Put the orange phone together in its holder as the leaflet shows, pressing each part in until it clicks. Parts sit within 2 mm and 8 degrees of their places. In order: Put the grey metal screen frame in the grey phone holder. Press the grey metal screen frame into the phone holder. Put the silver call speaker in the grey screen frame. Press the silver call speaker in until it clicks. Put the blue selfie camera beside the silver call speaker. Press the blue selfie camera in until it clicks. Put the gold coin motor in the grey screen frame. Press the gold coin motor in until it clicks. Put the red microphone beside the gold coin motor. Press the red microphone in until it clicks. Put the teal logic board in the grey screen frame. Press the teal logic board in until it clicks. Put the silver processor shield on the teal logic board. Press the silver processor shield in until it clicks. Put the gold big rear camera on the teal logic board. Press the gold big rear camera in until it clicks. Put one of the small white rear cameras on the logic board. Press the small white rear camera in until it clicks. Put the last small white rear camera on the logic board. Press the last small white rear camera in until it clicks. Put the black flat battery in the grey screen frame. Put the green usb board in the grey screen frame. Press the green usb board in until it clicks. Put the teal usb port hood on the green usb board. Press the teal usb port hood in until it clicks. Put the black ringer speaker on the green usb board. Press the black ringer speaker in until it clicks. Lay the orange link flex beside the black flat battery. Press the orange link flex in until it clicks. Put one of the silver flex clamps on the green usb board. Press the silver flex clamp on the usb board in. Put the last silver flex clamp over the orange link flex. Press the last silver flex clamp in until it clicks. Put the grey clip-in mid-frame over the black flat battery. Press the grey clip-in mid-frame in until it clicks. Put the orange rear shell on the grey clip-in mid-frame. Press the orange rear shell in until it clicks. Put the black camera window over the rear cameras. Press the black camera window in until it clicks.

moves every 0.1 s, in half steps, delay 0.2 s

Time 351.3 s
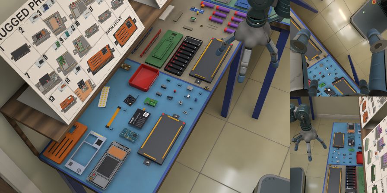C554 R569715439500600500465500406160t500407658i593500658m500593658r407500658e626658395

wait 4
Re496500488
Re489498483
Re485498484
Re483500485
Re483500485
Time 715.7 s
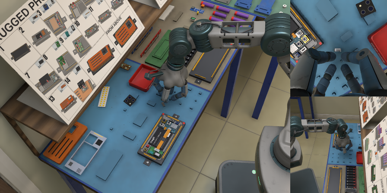C554 R502755432481598493536514592024t500478657i521500657m500521657r479500657e583676425

R473516488
R481516491
R490514496
R496512500
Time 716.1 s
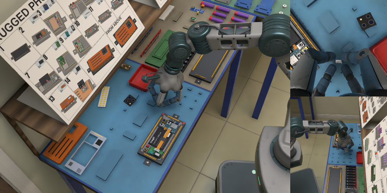C554 R496758429475596489534519592024t500478657i521500657m500522657r478500657e582678426

R500508500
R500506500t500505500i495500500m500495500r504500500
R502504499m500491500
Rt500505500i495500500m500496500r505500500
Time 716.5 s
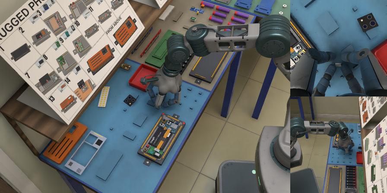C554 R495760429475596489534519592024t500478657i521500657m500521657r479500657e580679426

R500500500t500505500i495500500m500501500r500500501
Rt500501500i498500499m500497499r503500499
Rt500501498i496500497m500494497r505500497
Ri498500498
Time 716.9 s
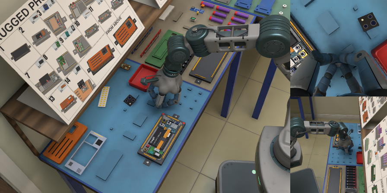C554 R496760429475596489534519592014t500485658i515500658m500518658r481500658e580679426

Rt500501499m500494498
hold
hold
R500496500
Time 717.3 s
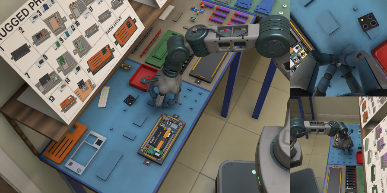C554 R495760429475596489534519592012t500486656i513500655m500517657r480500658e580679426

R500492500
R500484500
R503480501
R515484509500490500500
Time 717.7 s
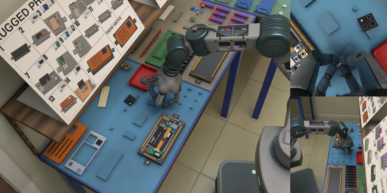C554 R496759429475596489534519592012t500486656i513500655m500517658r480500658e580678426

R529488518500480500500
R547492528500470500500e529498516
R558494534500462500500e530502520
R562494539499458498500e532500524
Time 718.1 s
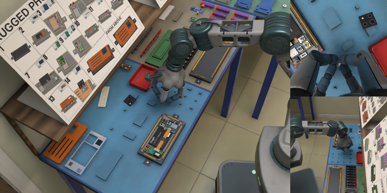C554 R500756432476596487525519595012t500486656i513500655m500517658r480500658e583677427

R562496539499458498500e527502523
R562502539497458499500e528504525
R561502537498460501500
R549506529499468498500
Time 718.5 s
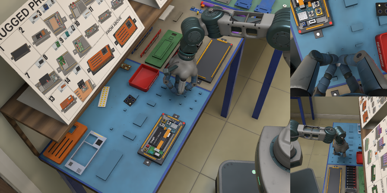C554 R513755440481596481495519598012t500486656i513500655m500517658r480500658e590677431

R532508519499478498500
R517510510
R506512504499496498500
R499510498
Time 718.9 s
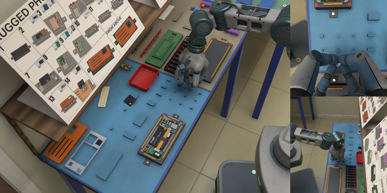C554 R523756445486596476474519595012t500486656i513500655m500517658r480500658e594677435

R497508499
R500506500
R499504498
R498500496t500497500i503500500m500498498r504500498
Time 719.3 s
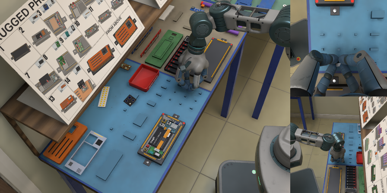C554 R523758445487596476473520594012t500486656i513500655m500517658r480500658e594678435

R495496493t500493501i508500501m500504499r499500499
R495498493507500497500t500491502i511500502m500507500r496500500
R496500495516500491500t500493501m500508500r495500500
R495502493525500487500m500505500
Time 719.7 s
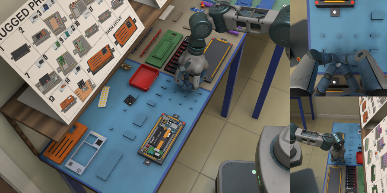C554 R523758444487596477474519595018t500481657i517500656m500518657r480500657e594678435

R493506490533500481500m500502500
R493506488538500477500
R492506486540500477500
R494508485541500478500
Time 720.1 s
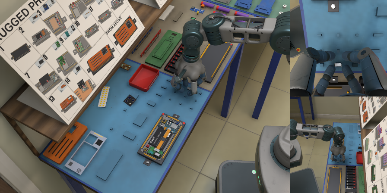C554 R522760443498600496475504597029t500476657i524500657m500524657r475500657e591678427

R497508488539500479500
R500504494526500485500
hold
hold
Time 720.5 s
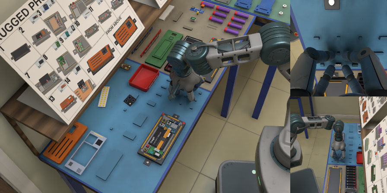C554 R521761442513597521473483595029t500476657i524500657m500524657r475500657e580678418

hold
R500500500t500501500i499500500m500499500r501500500
R503498501t500503499i495500498m500496498r505500498
Rt500503500i497500500m500497500r504500500
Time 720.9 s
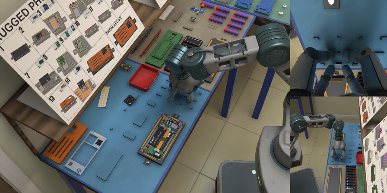C554 R521761442514596524473481594029t500476657i524500657m500524657r475500657e577678416

R501500502t500502500i496500499m500496499r504500499
Rt500503501i497500501m500498501r502500501
Rt500507501i496500501m500491501r504500501
Rt500504500m500497501
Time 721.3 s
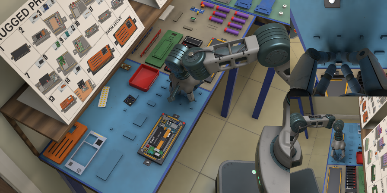C554 R522761442514596524473481594023t500479657i520500657m500521656r479500657e577677416

Rt500506500i495500500m500495500r505500500
Rt500501499i499500499m500497499r502500499
R500502500t500503499i496500498m500493497r506500497
Ri497500498
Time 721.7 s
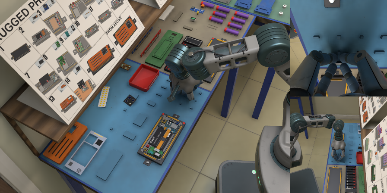C554 R522761442514596524473481594013t500485658i516500658m500518658r481500659e577677416

Rt500502499
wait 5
R500498500
R500492500
R500486500
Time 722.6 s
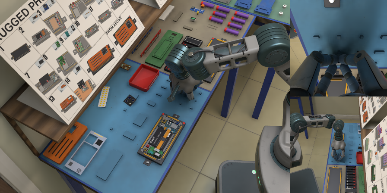C554 R522761442515596524473480594011t500488656i513500656m500517658r481500658e577677416

R499482498497502503500i499500500
R500484494487508510500t500498501i502500501m500501501r498500501
R502486488473512518500t500501500i499500500m500498500r501500500e555512518
R503490486466514523500m500498499
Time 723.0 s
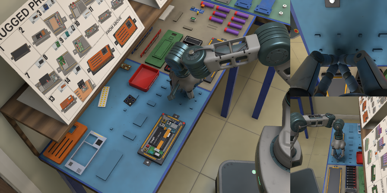C554 R521758442514596523474481595005t500488656i513500656m500512656r486500656e578676416

R503492486465516526500i498500499r502500499
R502492484463516526500t500500501i499500501m500501501r501500501e554496540
R505496481458518533500t500501500i499500500m500499500r501500500e554476546
R506498474449524543500i498500499m500497499r502500499
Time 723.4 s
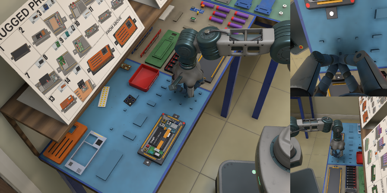C554 R521756439500600502486498599004t500488656i513500656m500511656r486500656e590679420

R507498466445526549500i499500500m500499500r501500500
R509498464445526554500t500502499i497500499m500497499r503500499e566492518
R506504463446526558500t500501500i499500500m500499500r501500500e553490519
R504506464451528560500t500502499i497500498m500497498r503500498e537494521
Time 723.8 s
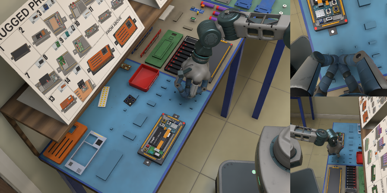C554 R521755432470591473498528596004t500488657i513500656m500511656r487500656e603675427

R500500500500500500500e500500500
Rr503500499
Ri497500499m500497499
hold
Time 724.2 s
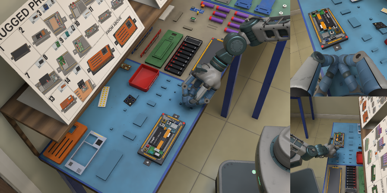C554 R521756427444572459499548588003t500489656i512500656m500511656r487500656e610674429

hold
R498500501
R501496508506496493500t500500499i499500499m500499499r501500499
R502490514513492484500t500495500i503500500m500504500r497500500
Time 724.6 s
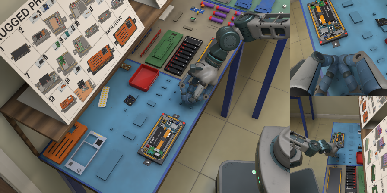C554 R521755428449577461499545589003t500489656i512500656m500511656r487500657e609674428

R501488523520488476500t500491501i508500501m500509501r492500501
R505490533525486472500t500491501i509500501m500510501r491500501
R506492534528484469500t500494501
R504496535530484468500r497500500
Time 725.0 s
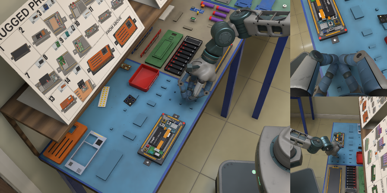C554 R522754431459585465498537593011t500484657i515500657m500515657r485500657e606673429

R504498535532484469500
R507498536533484471500
R506498534534482473500
R505502533535482474500
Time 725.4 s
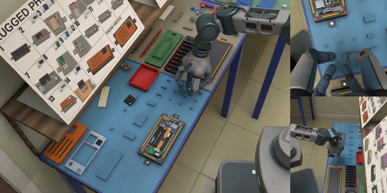C554 R524753440483597481493518598024t500478657i522500657m500522657r478500657e599673429

R504504531535484474500
R508506529536484476500
R508508523531486480500
R507506517524492485500
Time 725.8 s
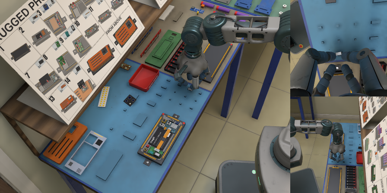C554 R526754448503600504482497598025t500478657i522500657m500522657r478500657e591674424

R504504509514496492500
hold
hold
hold
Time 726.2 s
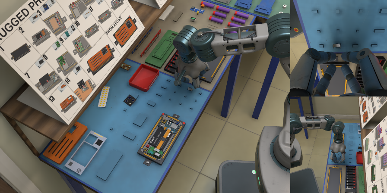C554 R527755452512597520474484595025t500478657i522500657m500522657r478500657e584673421

hold
hold
Re498482505
Re499472507
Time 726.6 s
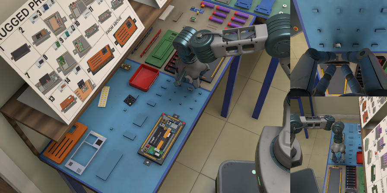C554 R527755452512597520474483595025t500478657i522500657m500522657r478500657e584673421

hold
R500500500
hold
Re492474497
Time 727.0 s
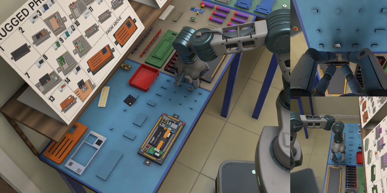C554 R527755452512597521474483595025t500478657i522500657m500522657r478500657e583670422

Re488462492
hold
hold
hold
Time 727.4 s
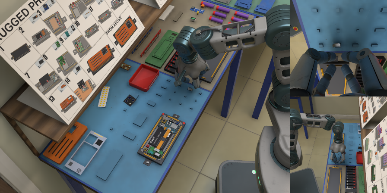C554 R527755452512597520474483595025t500478657i522500657m500522657r478500657e582666421

hold
hold
R496502484496494502500
R489506470495488504500
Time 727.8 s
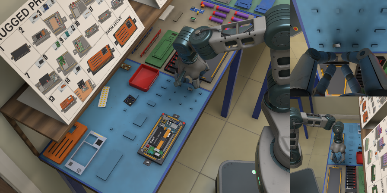C554 R527755452512597521474483595025t500478657i522500657m500522657r478500657e582665421

R488508462493484505500
R486508462493486503500
R487510469494492502500
R489514474
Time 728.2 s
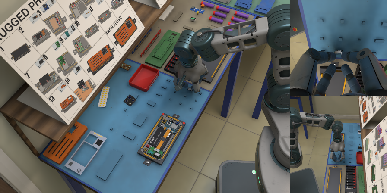C554 R525756447509598518467485593025t500478657i522500657m500522657r478500657e583665420

R494514485
R498510494
hold
hold
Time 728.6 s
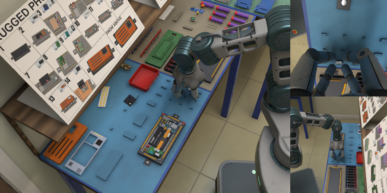C554 R523759441507598517464487592025t500478657i522500657m500522657r478500657e582665419

hold
R501504502
R499506503
hold
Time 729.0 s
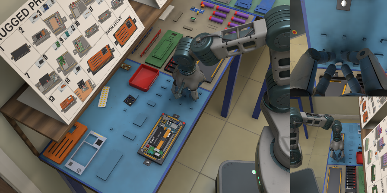C554 R523759441507598516464487592025t500478657i522500657m500522657r478500657e582665419

R500502500t500505500i495500500m500495500r505500500
hold
Rt500505500i495500500m500495500
Rt500505500i500500499
